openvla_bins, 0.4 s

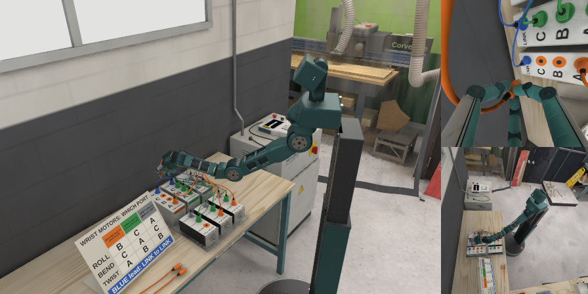R -313 135 1819, -51 57 65, 8 78 -62, 11, tips 0 -17 153, 5 3 147, -16 9 152. Base. Camera 1252, -2 -88 -48

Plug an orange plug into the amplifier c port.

128 152 141 128 128 128 1 128 127 129 128 128 128 127 128 129 128 128 128
